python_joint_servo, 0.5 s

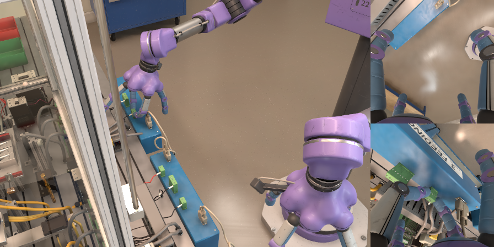R joints 9 43 90 63 -97 -33, 590 -581 45, 30 -16 -94, 47 88 0, 14, tips 0 -19 176, 118 0 176, 0 15 175, -118 0 176. L joints 71 -11 36 46 -139 136, 778 137 260, -1 7 -100, -28 -96 -6, 195, tips 0 110 179, 110 0 179, 0 -110 179, -110 0 179. Camera 1239 211 986, -54 -46 -71, -64 77 -1
right.servo_j([0.149, 0.755, 1.563, 1.106, -1.686, -0.576])
right.gripper.move(0.014)
right.move_thumb(0.000, -0.019, 0.176)
right.move_index(0.118, 0.000, 0.176)
right.move_middle(0.000, 0.015, 0.175)
right.move_ring(-0.118, 0.000, 0.176)
left.servo_j([1.237, -0.196, 0.634, 0.796, -2.430, 2.366])
left.gripper.move(0.195)
left.move_thumb(0.000, 0.110, 0.179)
left.move_index(0.110, 0.000, 0.179)
left.move_middle(0.000, -0.110, 0.179)
left.move_ring(-0.110, 0.000, 0.179)

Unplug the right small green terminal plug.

right.servo_j([0.151, 0.768, 1.572, 1.122, -1.696, -0.566])
right.gripper.move(0.000)
right.move_thumb(0.000, 0.005, 0.160)
right.move_index(0.117, 0.000, 0.177)
right.move_middle(0.000, -0.018, 0.149)
right.move_ring(-0.117, 0.000, 0.177)
left.servo_j([1.238, -0.197, 0.632, 0.795, -2.428, 2.365])
